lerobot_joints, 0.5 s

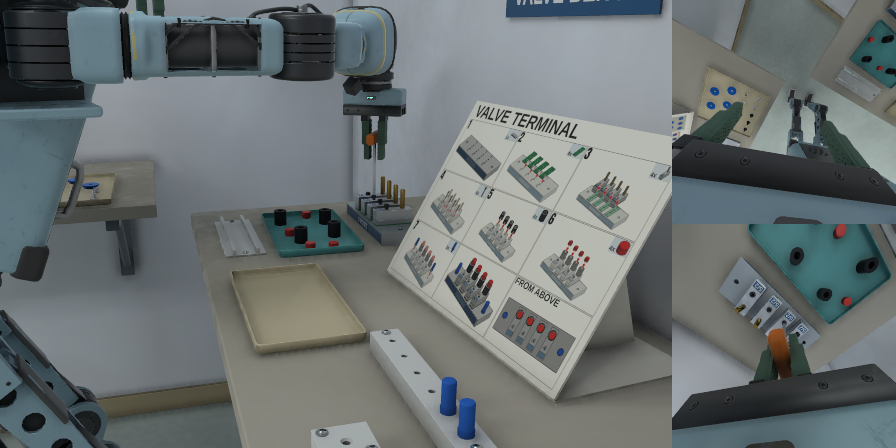R joints 111 13 -88 56 -92 90 1, 631 -115 144, 0 0 -100, -67 75 0, 15. L joints 10 127 45 121 -45 92 -129, 330 279 391, 0 0 -100, 0 -100 0, 110. Torso joints 442. Base. Camera -84 -1206 381, 48 83 -28, 87 -50 -1
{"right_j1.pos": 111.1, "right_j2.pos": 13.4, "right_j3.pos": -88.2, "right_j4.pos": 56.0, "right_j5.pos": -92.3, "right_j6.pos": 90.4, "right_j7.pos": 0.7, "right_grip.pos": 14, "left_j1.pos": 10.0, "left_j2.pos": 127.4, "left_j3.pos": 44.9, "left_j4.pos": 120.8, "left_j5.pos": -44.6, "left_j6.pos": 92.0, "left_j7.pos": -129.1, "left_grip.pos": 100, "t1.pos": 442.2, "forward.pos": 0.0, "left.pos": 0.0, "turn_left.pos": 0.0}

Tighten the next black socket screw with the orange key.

{"right_j1.pos": 111.1, "right_j2.pos": 13.3, "right_j3.pos": -88.3, "right_j4.pos": 55.8, "right_j5.pos": -91.9, "right_j6.pos": 90.4, "right_j7.pos": -66.4, "right_grip.pos": 0, "left_j1.pos": 10.0, "left_j2.pos": 127.4, "left_j3.pos": 44.9, "left_j4.pos": 120.9, "left_j5.pos": -44.6, "left_j6.pos": 92.0, "left_j7.pos": -129.1, "left_grip.pos": 100, "t1.pos": 442.2, "forward.pos": 0.0, "left.pos": 0.0, "turn_left.pos": 0.0}
